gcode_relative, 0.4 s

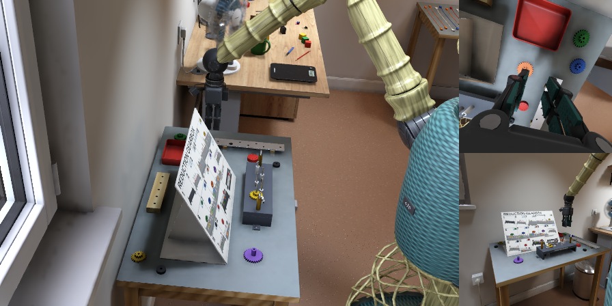R 670 -555 144, -1 1 -100, -26 -97 -1, 35. Camera 1021 1069 1123, -21 -81 -55, -98 21 7

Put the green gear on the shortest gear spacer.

G91 G1 X52.2 Y-71.3 Z-37.3
